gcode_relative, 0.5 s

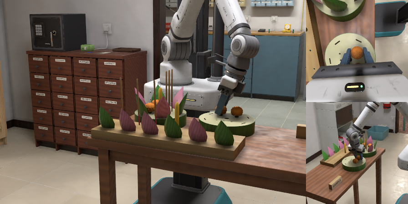R 424 316 61, 1 -32 -95, -100 -3 0, 37. Base. Camera 1652 672 388, -87 -43 -23, -44 90 -1

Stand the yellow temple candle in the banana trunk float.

G91 G1 X-0.1 Y1.0 Z1.7 A0.0 B0.0 C0.0 S50.8
